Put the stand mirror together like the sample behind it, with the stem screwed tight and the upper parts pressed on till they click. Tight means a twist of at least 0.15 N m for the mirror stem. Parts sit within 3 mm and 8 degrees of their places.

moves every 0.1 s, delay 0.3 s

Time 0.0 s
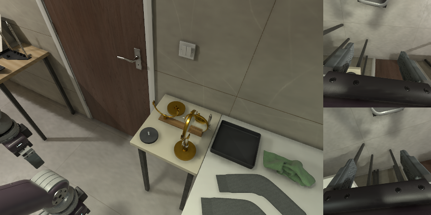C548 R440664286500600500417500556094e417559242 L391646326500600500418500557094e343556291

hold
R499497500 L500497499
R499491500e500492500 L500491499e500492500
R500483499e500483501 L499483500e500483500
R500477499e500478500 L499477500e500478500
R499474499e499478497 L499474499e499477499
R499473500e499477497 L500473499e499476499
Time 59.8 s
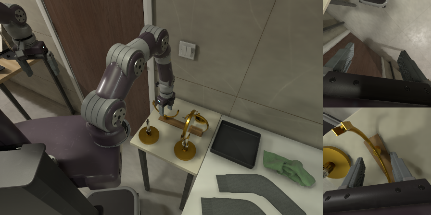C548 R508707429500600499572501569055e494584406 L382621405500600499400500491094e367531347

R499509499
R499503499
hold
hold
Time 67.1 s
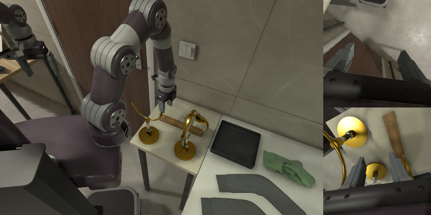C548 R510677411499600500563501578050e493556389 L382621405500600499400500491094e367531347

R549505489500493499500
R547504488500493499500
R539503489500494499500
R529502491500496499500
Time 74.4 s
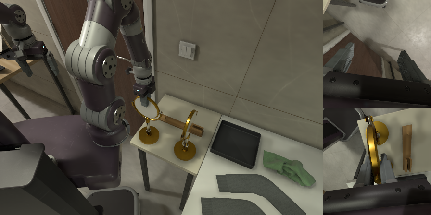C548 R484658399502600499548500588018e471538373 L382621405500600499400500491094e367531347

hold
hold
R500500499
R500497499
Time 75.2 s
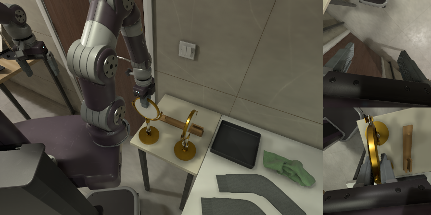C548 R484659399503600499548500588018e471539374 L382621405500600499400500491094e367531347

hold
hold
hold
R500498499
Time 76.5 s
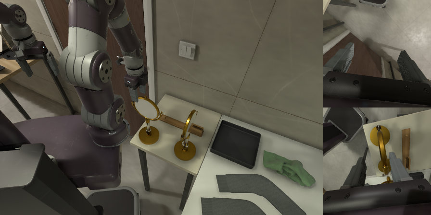C548 R475644399502600500548499588050e463531360 L382621405500600499400500491094e367531347

R481505498
R491507499
hold
R499500499
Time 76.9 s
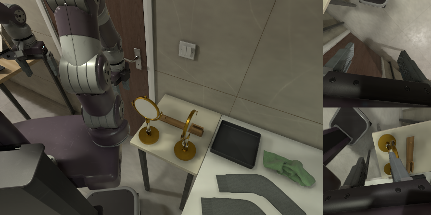C548 R459639397502600501548499588050e458529352 L382621405500600499400500491094e367531347

hold
hold
hold
hold
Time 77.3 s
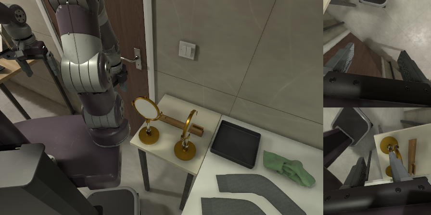C548 R457641397501600500548499588050e458530354 L382621405500600499400500491094e367531347

R500500500
hold
R500500499
hold
hold
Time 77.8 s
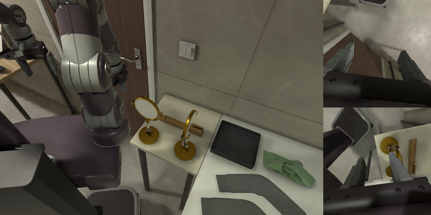C548 R457641397501600500548499588050e458530354 L382621405500600499400500491094e367531347

hold
hold
hold
hold
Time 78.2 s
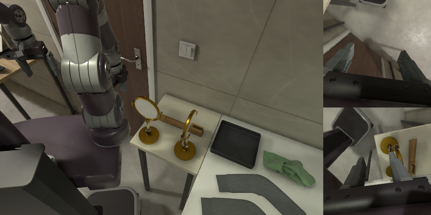C548 R457641397501600500548500588050e458530354 L382621405500600499400500491094e367531347

hold
hold
hold
hold
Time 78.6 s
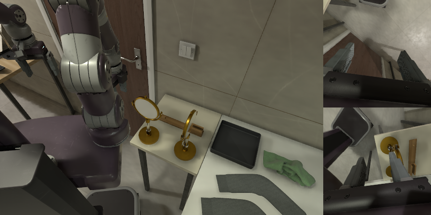C548 R457641397501600500548499588050e458530354 L382621405500600499400500491094e367531347

done
